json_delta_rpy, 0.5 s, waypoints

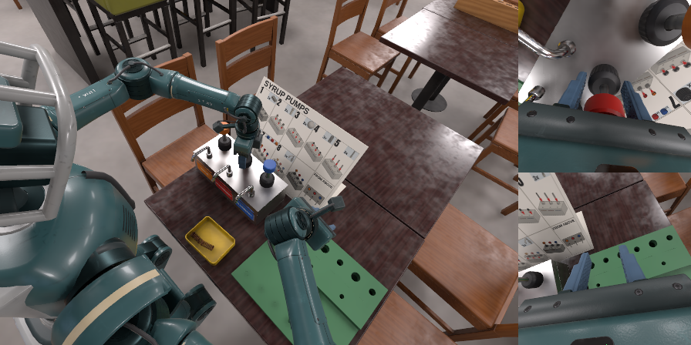R 469 -321 242, 69 -13 -71, -18 -98 0, 44. L 520 -2 142, 0 0 -100, 88 47 0, 55. Base. Camera 122 -376 850, 45 35 -82, 69 -72 7

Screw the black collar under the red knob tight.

{"right": {"position": {"x": -0.1, "y": 0.0, "z": -0.2}}, "left": {"position": {"x": 0.1, "y": 0.0, "z": 1.6}, "rotation": {"roll": -0.1, "pitch": 0.0, "yaw": 63.5}}, "base": {"forward": 0.1, "left": 0.0, "turn_left": 0.0}}
